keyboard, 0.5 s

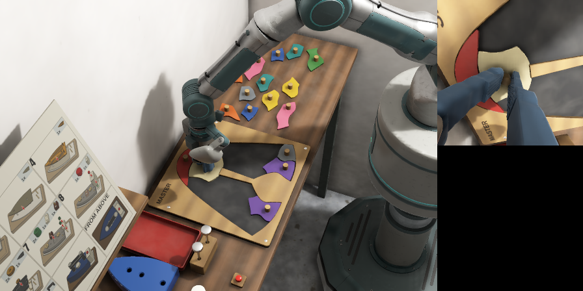R -90 1312 986, 3 100 -5, 62 -6 -79, 13. Camera 1336, -4 78 63, 100 5 0

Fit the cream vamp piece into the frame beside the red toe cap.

> s1 z15
